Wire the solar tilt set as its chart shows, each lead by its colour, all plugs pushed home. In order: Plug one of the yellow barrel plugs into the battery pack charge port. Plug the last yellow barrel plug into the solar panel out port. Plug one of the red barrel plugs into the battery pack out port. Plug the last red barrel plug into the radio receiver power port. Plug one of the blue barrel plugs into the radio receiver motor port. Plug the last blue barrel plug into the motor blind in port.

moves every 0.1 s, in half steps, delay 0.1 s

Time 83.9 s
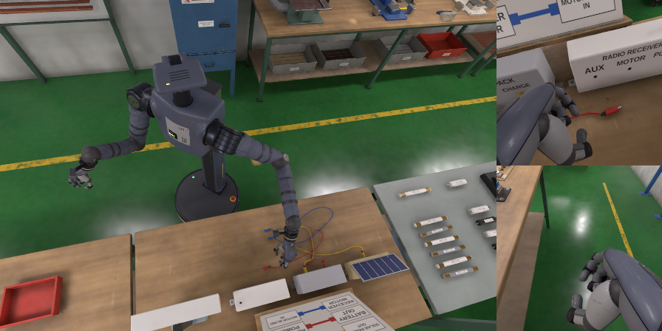C561 R331782363507590456402514514012t517529606i518566608m506544574r490540566l478539560e373790436 L567816294461591483461500592012t518472607i517434607m507457574r490460566l478461559e565763403

hold
L486500486
L473498470
L470498462
L474500468
L486500482500498500500
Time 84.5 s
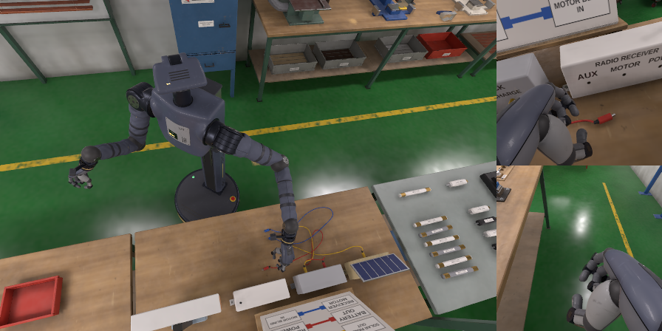C561 R331782363507590456402514514012t517529606i518566608m506544574r490540566l478539560e373790436 L563816289461591483462500592012t518472607i517434607m507457574r490460566l478461559e565764398

hold
hold
hold
L487510495
L475520488
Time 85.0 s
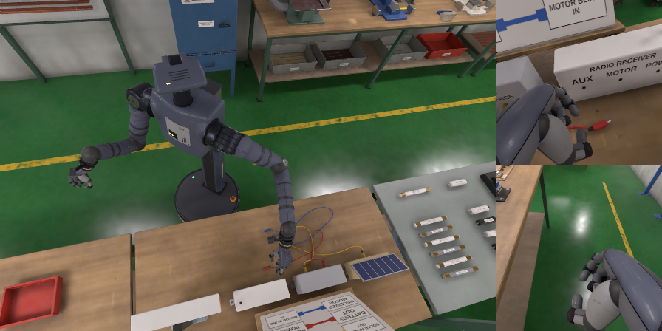C561 R331782363507590456402514514012t517529606i518566608m506544574r490540566l478539560e373790436 L561816286461591483461500592012t518472607i517434607m507457574r490460566l478461559e564765396

L471524486
L475526488
L484526492
L491526496
L496526500
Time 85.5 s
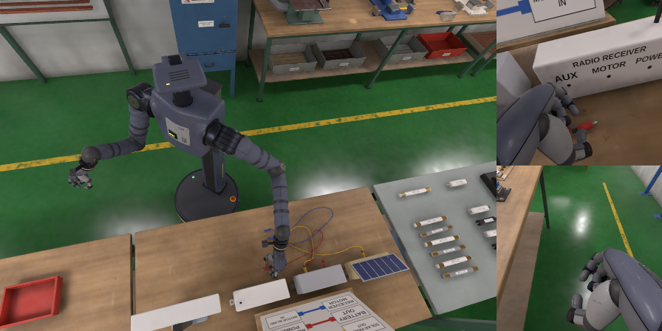C561 R331782362507590456402514514012t517529606i518566608m506544574r490540566l478539560e373790436 L555822283461591483461500592012t518472607i517434607m507457574r490460566l478461559e561768393

L497522501
L500512500
hold
hold
Lt500496500i501505500
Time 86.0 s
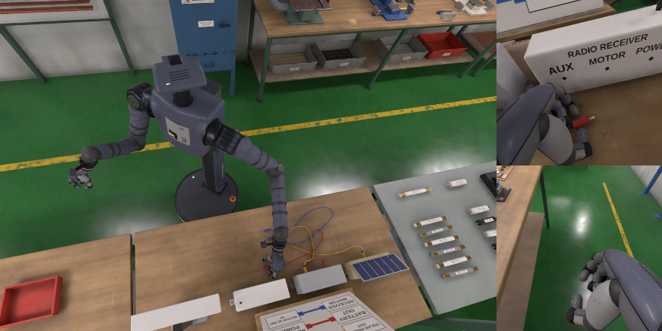C561 R331782363507590456402514514012t517529606i518566608m506544574r490540566l478539560e373790436 L554826283461591483461500592011t518471606i517434607m507457574r490460566l478461559e559770393

hold
hold
L500502500t499497500i500505500
Li500505500
Lt499498500
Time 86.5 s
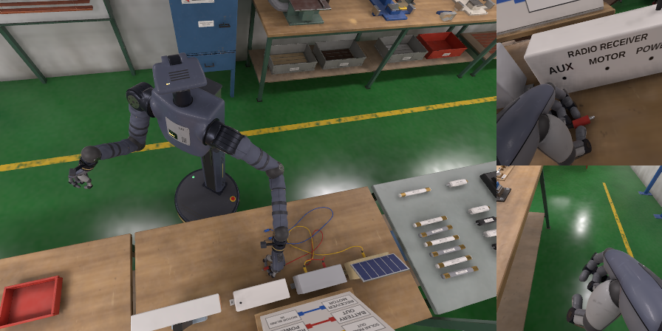C561 R331782363507590456402514514012t517529606i518566608m506544574r490540566l478539560e373790436 L554827283461591483461500592004t518467606i518441608m507457574r490460566l478461559e559770393

Lt500502500i500501500
Lt500498498i501503498m500500499r500500499l501500499
Lt500495497i501506497m500500497r500500497l501500497
Lt500492496i501507496
Lm500500497r500500497
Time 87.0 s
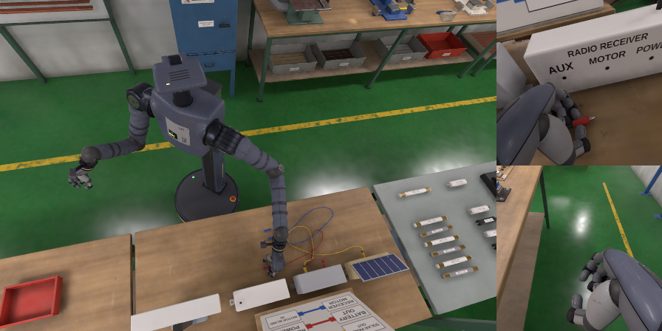C561 R331782362507590456402514514012t517529606i518566608m506544574r490540566l478539560e373790436 L554827283461591483461500592002t518466605i519443607m507456572r491460564l479461558e559770393

Lt500495499i501505498m500500497r499500497l500500498
Lt500498500i500503499m500500497l500500498
Lm500500497r500500497l500500498
Li501504499m500500497r500499497l500499498
L500496500m500500497
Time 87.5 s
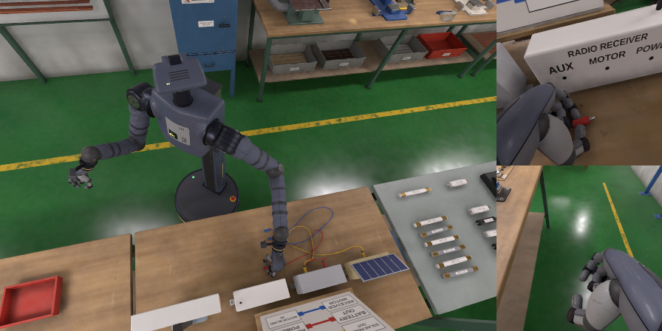C561 R331782363507590456402514514012t517529606i518566608m506544574r490540566l478539560e373790436 L554827283461591483461500592002t518466606i518443608m507456568r490460560l479461555e559770393

L500488500t501497499i501504498m500500497r500499498l500499498
L499472497m500499498r500499498
L499456497500502500500l500499499
L499452497
L500456500
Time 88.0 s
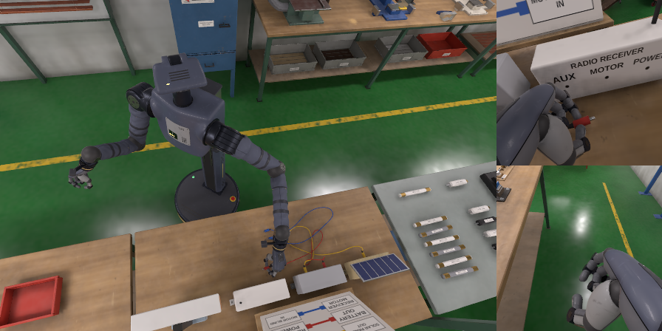C561 R331782362507590456402514514012t517529606i518566608m506544574r490540566l478539560e373790436 L554820283461591483461500592002t518466606i519443608m507455564r490458557l478459552e561768393

L500470500
L500486500
hold
hold
L493490519502498501500
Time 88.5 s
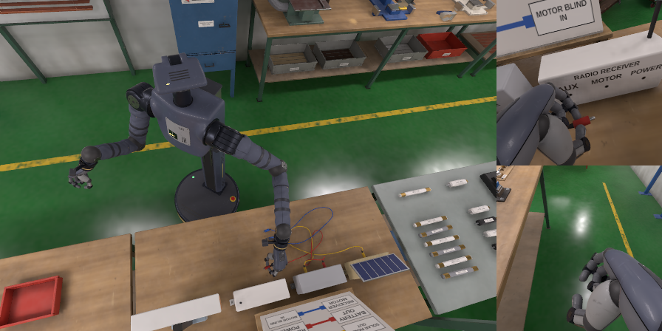C561 R331782362507590456402514514012t517529606i518566608m506544574r490540566l478539560e373790436 L554815283461591484461500592002t518466606i519443608m507455564r490458557l478459552e563766394

L486482535502494501500
L477482538500484504500
L469490529502474507500
L468496511501466509500
L467500498501462509500t500496498i500505497r500499500
